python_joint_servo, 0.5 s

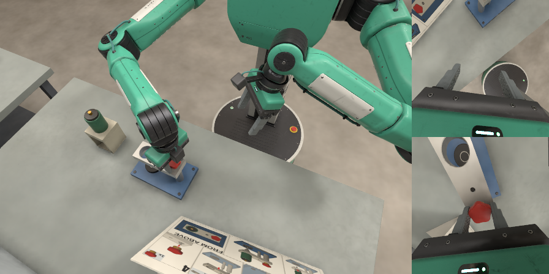R joints 76 24 -72 84 -104 101 159, 654 -98 137, -1 0 -100, -98 22 1, 40. L joints 77 31 -62 122 -100 100 36, 488 55 241, 20 -23 -95, -76 -65 0, 80. Torso joints 605. Base. Camera 867 151 776, -44 -27 -85, -45 89 -5
right.servo_j([1.334, 0.415, -1.256, 1.466, -1.811, 1.759, 2.784])
right.gripper.move(0.040)
left.servo_j([1.343, 0.541, -1.090, 2.136, -1.752, 1.737, 0.631])
left.gripper.move(0.080)
torso.move(0.605)
base.move(0.000, 0.000, 0.000)

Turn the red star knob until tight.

right.servo_j([1.358, 0.423, -1.293, 1.466, -1.788, 1.738, 2.250])
right.gripper.move(0.050)
